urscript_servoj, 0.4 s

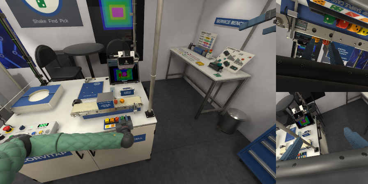R joints 4 74 51 134 -99 90 38, 506 -539 1544, 87 5 -49, -2 -99 -14, 110. L joints 56 30 -100 119 -25 -95 -77, 666 -9 961, 97 4 -24, -6 100 -7, 37. Torso joints 831. Base. Camera 144 -22 1603, 77 -15 -62, -19 -98 0
servoj([0.0638, 1.2859, 0.8953, 2.3434, -1.7223, 1.5675, 0.6684]) # right
rq_move(0) # right
servoj([0.9730, 0.5190, -1.7425, 2.0795, -0.4334, -1.6573, -1.3448]) # left
rq_move(170) # left
set_torso([0.831])
set_base([0.000, 0.000, 0.0000])

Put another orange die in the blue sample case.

servoj([0.0643, 1.2880, 0.8949, 2.3421, -1.7212, 1.5672, 0.6690]) # right
servoj([1.0026, 0.4492, -1.4007, 2.0517, 0.1904, -1.7595, -1.3829]) # left
set_base([0.000, 0.000, 0.0002])
